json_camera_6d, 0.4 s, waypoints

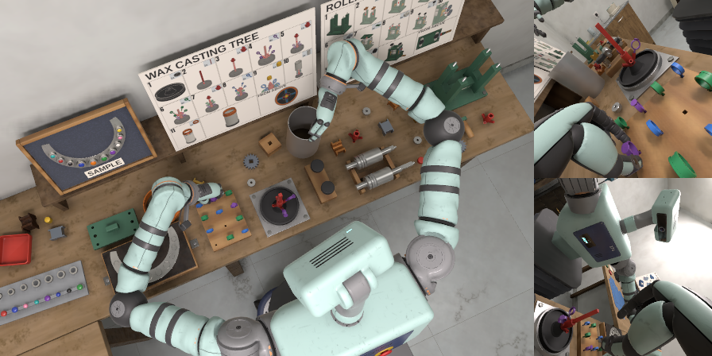R 115 -115 1182, -38 55 74, -19 74 -65, 17, tips 13 19 105, 13 60 105, 6 37 62. L -152 59 1334, 0 28 96, -88 45 -13, 10, tips 13 -23 105, 13 -54 106, 5 -37 62. Base. Camera 1337, 0 -28 -96
{"right": {"position": [0.115, -0.115, 1.182], "rotation": [0.906, 0.385, 0.177, -0.186, 0.738, -0.648], "gripper": 0.017, "thumb": [0.013, 0.019, 0.105], "index": [0.013, 0.060, 0.105], "middle": [0.006, 0.037, 0.062]}, "left": {"position": [-0.152, 0.059, 1.334], "rotation": [0.473, 0.845, -0.251, -0.881, 0.454, -0.132], "gripper": 0.010, "thumb": [0.013, -0.023, 0.105], "index": [0.013, -0.054, 0.106], "middle": [0.005, -0.037, 0.062]}, "base": [0.000, 0.000, 0.000]}

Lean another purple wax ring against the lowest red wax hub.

{"right": {"position": [0.115, -0.115, 1.182], "rotation": [0.906, 0.384, 0.177, -0.187, 0.738, -0.648], "gripper": 0.017, "thumb": [0.013, 0.019, 0.105], "index": [0.013, 0.061, 0.106], "middle": [0.006, 0.037, 0.062]}, "left": {"position": [-0.152, 0.058, 1.330], "rotation": [0.473, 0.845, -0.250, -0.881, 0.454, -0.132], "gripper": 0.000, "thumb": [0.013, -0.027, 0.104], "index": [0.013, -0.050, 0.105], "middle": [0.005, -0.037, 0.060]}, "base": [0.000, 0.000, 0.000]}
